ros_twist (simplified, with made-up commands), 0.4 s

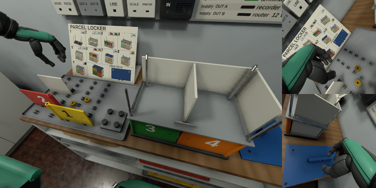R 448 -399 202, 0 0 -100, 50 87 0, 16, tips 15 25 125, 15 69 125, 6 43 74, -10 40 66, -21 39 59. L 447 461 234, 0 -1 -100, -91 41 -1, 25, tips 15 -27 124, 21 -67 126, 4 -67 125, -13 -67 121, -27 -69 110. Base. Head 15 40. Camera 143 23 478, 64 20 -74, 26 -96 -4

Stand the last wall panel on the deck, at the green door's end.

right_twist: {linear: {x: 0.000, y: 0.000, z: 0.000}, angular: {x: 0.00, y: 0.00, z: 0.00}}
right_gripper: {position: 0.016}
right_thumb: {thumb_x: 0.000, thumb_y: 0.000, thumb_z: 0.000}
right_index: {index_x: 0.000, index_y: 0.000, index_z: 0.000}
right_middle: {middle_x: 0.000, middle_y: 0.000, middle_z: 0.000}
right_ring: {ring_x: 0.000, ring_y: 0.000, ring_z: 0.000}
right_little: {little_x: 0.000, little_y: 0.000, little_z: 0.000}
left_twist: {linear: {x: 0.022, y: 0.211, z: -0.063}, angular: {x: -0.01, y: 0.01, z: 0.57}}
left_gripper: {position: 0.025}
left_thumb: {thumb_x: 0.000, thumb_y: 0.000, thumb_z: 0.000}
left_index: {index_x: 0.000, index_y: 0.000, index_z: 0.000}
left_middle: {middle_x: 0.000, middle_y: 0.000, middle_z: 0.000}
left_ring: {ring_x: 0.000, ring_y: 0.000, ring_z: 0.000}
left_little: {little_x: 0.000, little_y: 0.000, little_z: 0.000}
cmd_vel: {linear: {x: 0.000, y: 0.000}, angular: {z: 0.000}}
head: {pan: 0.00, tilt: 0.00}
